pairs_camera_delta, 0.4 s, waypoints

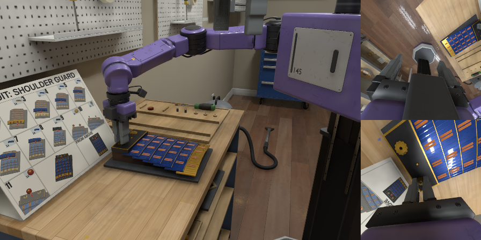R -185 58 912, -1 93 36, 83 21 -52, 15. L 95 -162 497, -1 93 36, -36 -34 87, 94. Base. Camera 462, 1 -93 -36

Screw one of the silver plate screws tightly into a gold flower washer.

R: position x=+0 y=-1 z=+0 rotation rx=+0.2 ry=-30.3 rz=-11.2 | L: position x=+0 y=+0 z=+0 | base forward=+0 left=+0 turn_left=+0.0
